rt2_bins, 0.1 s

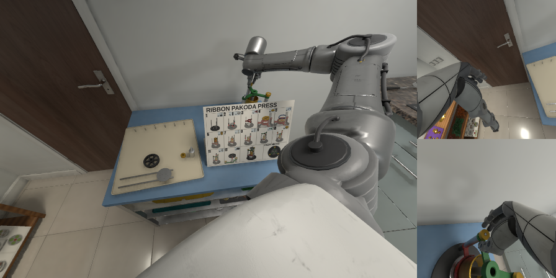R 605 -688 221, -1 -1 -100, 40 -92 0, 34, tips 14 26 134, 26 76 135, 7 76 135, -11 44 71. L 582 313 465, 0 0 -100, -100 0 0, 104, tips 9 10 133, 25 -112 135, 7 -113 135, -11 -113 131. Base. Head -35 50. Camera 118 -45 641, 52 -36 -77, -57 -82 0

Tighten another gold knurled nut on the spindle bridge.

0 128 129 128 128 128 169 171 128 128 128 128 128 128 128 128 128 128 128 128 128 128 128 128 128 128 0 128 128 128 128 128 128 128 128 128 128 128 128 128 128 128 128 128
